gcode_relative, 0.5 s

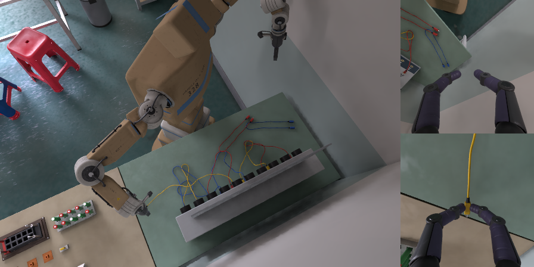R 81 -610 857, 0 -1 -100, 96 -29 0, 5, tips 0 -11 145, 0 11 146. L 364 299 1172, 20 6 -98, -26 97 0, 24, tips 0 21 146, 0 -20 146. Base. Camera 357 -555 2144, -14 32 -94, 90 43 1

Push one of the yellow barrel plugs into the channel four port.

T1 G91 G1 X-0.4 Y-0.1 Z10.2 A0.0 B0.0 C0.0 S0.0
T1 M100 (thumb) 0.0 -6.7 6.6
T1 M100 (index) 0.0 19.4 14.2
T2 G91 G1 X0.0 Y0.0 Z0.0 A0.0 B0.0 C0.0 S24.5
